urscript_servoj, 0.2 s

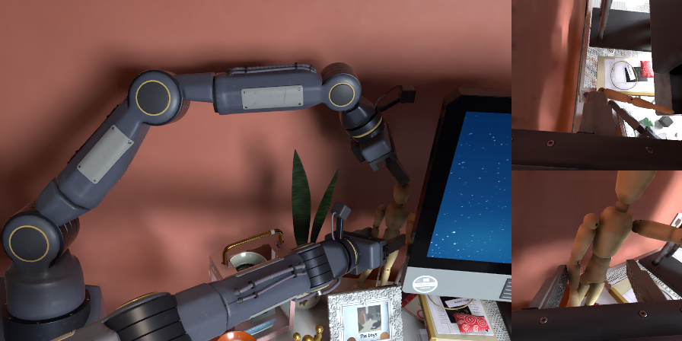R joints -30 88 19 32 8 -1 -66, 710 333 944, 67 70 -24, 73 -58 35, 71. L joints 9 41 8 43 -22 57 -6, 726 350 1081, 61 0 -80, 0 -100 0, 0. Torso joints 455. Camera 539 -419 1597, -10 82 -56, 99 12 0
servoj([-0.5249, 1.5338, 0.3276, 0.5634, 0.1393, -0.0135, -1.1529]) # right
rq_move(91) # right
servoj([0.1484, 0.7106, 0.1347, 0.7567, -0.3780, 1.0022, -0.1073]) # left
rq_move(255) # left
set_torso([0.455])

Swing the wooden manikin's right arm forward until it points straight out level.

servoj([-0.4342, 1.5449, 0.5702, 0.6527, -0.1036, -0.1417, -1.3095]) # right
servoj([0.1485, 0.7136, 0.1342, 0.7553, -0.3783, 1.0043, -0.1074]) # left
